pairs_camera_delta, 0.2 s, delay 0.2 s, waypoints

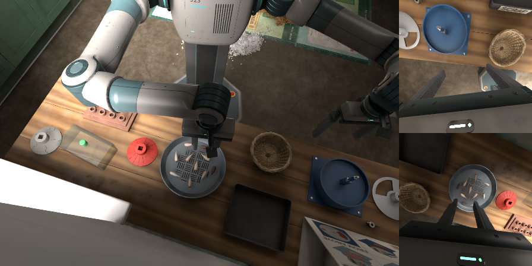R 18 42 719, -3 40 92, -99 -12 2, 48. L 454 4 767, -3 40 92, -100 -5 -1, 128. Base. Camera 851, 2 -40 -91

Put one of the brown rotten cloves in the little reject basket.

R: position x=+34 y=+71 z=+85 rotation rx=-0.8 ry=+4.9 rz=+10.3 grip=-27 | L: position x=+0 y=+0 z=+0 rotation rx=-0.1 ry=+0.0 rz=+0.0 | base forward=+0 left=+1 turn_left=+0.0
